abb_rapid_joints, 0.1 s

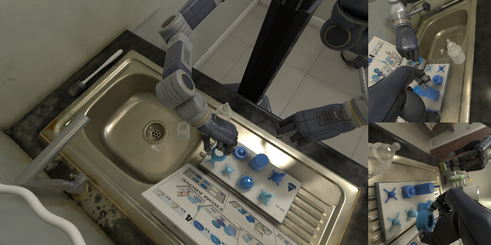R joints -7 84 -54 40 95 -81 -97, 576 151 275, 36 31 -88, -65 76 1, 24, tips 15 20 124, 15 73 125, 6 45 63, -10 43 56, -22 42 51. L joints 84 97 -68 107 115 -74 -18, 413 274 318, 0 0 -100, -71 71 0, 51, tips 15 -14 124, 24 -80 125, 7 -80 125, -10 -40 66, -21 -39 60. Torso joints 525. Base. Camera 748 197 835, -28 -30 -91, -66 75 -4
T_ROB_R: MoveAbsJ [-7.3,84.4,-53.7,39.9,95.3,-81.5,-96.8], vmax, fine, tool0;
T_ROB_R: g_MoveTo 23.8;
T_ROB_R: Set_thumb [15.1,20.0,124.4];
T_ROB_R: Set_index [14.6,72.8,125.1];
T_ROB_R: Set_middle [6.3,44.7,62.6];
T_ROB_R: Set_ring [-10.0,43.4,55.6];
T_ROB_R: Set_little [-21.8,41.6,50.9];
T_ROB_L: MoveAbsJ [83.6,97.2,-68.0,106.7,115.2,-73.6,-18.1], vmax, fine, tool0;
T_ROB_L: g_MoveTo 51.2;
T_ROB_L: Set_thumb [15.1,-14.0,124.4];
T_ROB_L: Set_index [23.6,-80.3,125.0];
T_ROB_L: Set_middle [6.6,-80.3,125.0];
T_ROB_L: Set_ring [-9.7,-40.3,65.8];
T_ROB_L: Set_little [-21.3,-39.2,59.5];
Set_torso [524.9];
Set_base [0.0,0.0,0.0];

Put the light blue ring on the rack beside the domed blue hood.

T_ROB_R: MoveAbsJ [-11.1,84.7,-53.5,36.0,94.6,-80.0,-98.1], vmax, fine, tool0;
T_ROB_R: g_MoveTo 8.3;
T_ROB_R: Set_thumb [16.3,33.5,121.4];
T_ROB_R: Set_index [16.5,60.2,122.4];
T_ROB_R: Set_middle [6.3,44.8,62.5];
T_ROB_R: Set_ring [-10.1,43.7,55.4];
T_ROB_R: Set_little [-21.1,40.7,51.6];
T_ROB_L: MoveAbsJ [83.5,97.3,-68.0,106.7,115.2,-73.5,-18.0], vmax, fine, tool0;
T_ROB_L: g_MoveTo 51.6;
T_ROB_L: Set_thumb [15.1,-13.8,123.6];
T_ROB_L: Set_index [23.6,-80.6,125.0];
T_ROB_L: Set_ring [-9.7,-40.2,65.3];
T_ROB_L: Set_little [-20.9,-39.0,59.6];
Set_base [-0.1,-0.1,0.0];
